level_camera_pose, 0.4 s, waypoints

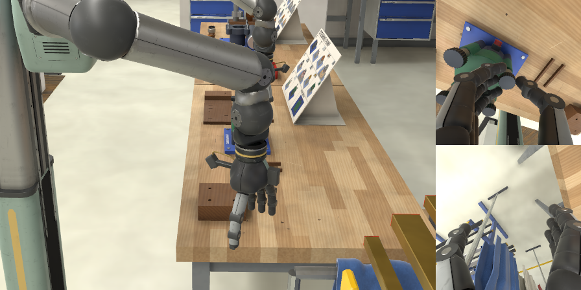R 69 615 994, 1 100 3, 44 -3 90, 122, tips 0 -71 144, 23 69 147, 0 69 147, -23 69 147. L 149 655 1771, 0 100 0, 39 0 -92, 26, tips 0 21 146, 23 -12 145, 0 -23 148, -23 -16 146. Base. Camera 806, 1 41 91, 100 -1 0
R517654498501600503544497590122t500500500i500500500m500500500r500500500 L537664693500600500539500408026t500500500i500500500m500500500r500500500 B500500500

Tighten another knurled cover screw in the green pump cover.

R517654498501600502544497590122i500501500 L538664693500600500596500472037t500506499i500487501m500496499r500491500
